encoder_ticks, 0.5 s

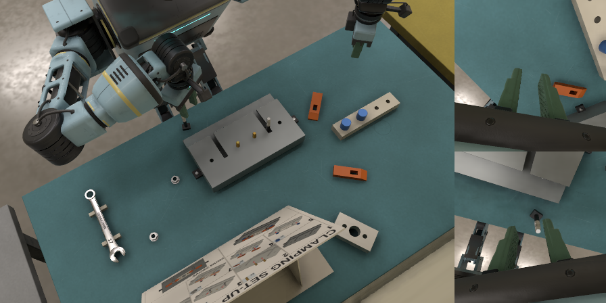R joints 134 31 -77 125 108 -99 67, 365 -95 116, 1 1 -100, 49 -87 0, 34. L joints 152 67 -102 108 -74 101 -94, 460 373 131, 0 0 -100, 71 -70 0, 24. Torso joints 328. Base. Camera 928 -245 1002, -40 17 -90, 51 86 -6
3568,2404,1170,3474,3277,922,2810,34,3781,2815,883,3279,1201,3195,981,24,328,0,0,2048

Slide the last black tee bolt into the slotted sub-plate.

3542,2445,1161,3537,3262,935,2824,34,3781,2815,883,3279,1200,3195,981,24,328,0,0,2048
